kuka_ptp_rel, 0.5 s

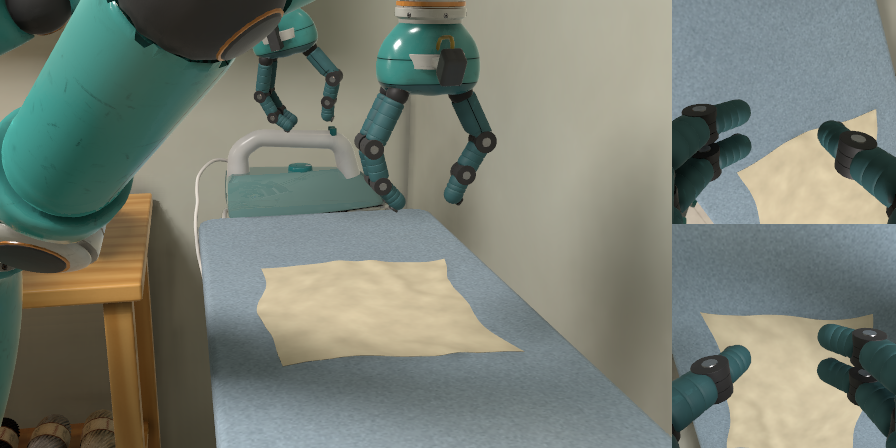R joints 79 139 -41 111 -52 96 53, 310 -477 1064, 0 0 -100, -71 71 0, 40, tips 0 -29 145, 12 28 146, -12 28 146. L joints 144 18 -81 48 -74 87 -9, 572 -155 1065, 23 -16 -96, 29 -93 23, 40, tips 0 29 146, 12 -28 147, -12 -28 146. Torso joints 376. Camera -306 -798 1245, 79 53 -30, 56 -83 0

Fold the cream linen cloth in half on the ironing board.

R: GRIP(39.9)
L: PTP_REL {A1 2.50, A2 -8.84, A3 0.63, A4 -7.23, A5 3.55, A6 2.14, A7 20.79}
